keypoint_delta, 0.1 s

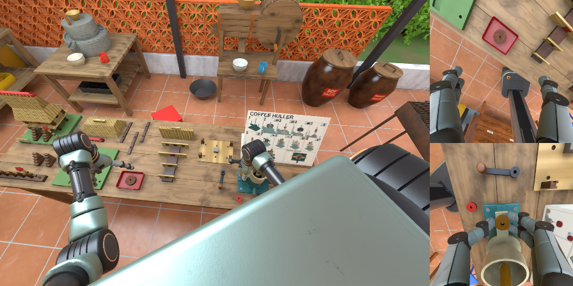R 136 787 324, -5 100 2, 9 -2 100, 18, tips 0 -18 145, 12 17 146, -12 17 146. L -428 669 270, 0 100 0, 90 0 44, 126, tips 0 75 145, 12 -74 147, -12 -74 147. Base. Head -26 57. Camera 1680, 0 84 54, 100 0 0

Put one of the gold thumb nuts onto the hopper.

R500502500501500493502500506t500496500i500504500m500504500 L500500500 B500500500
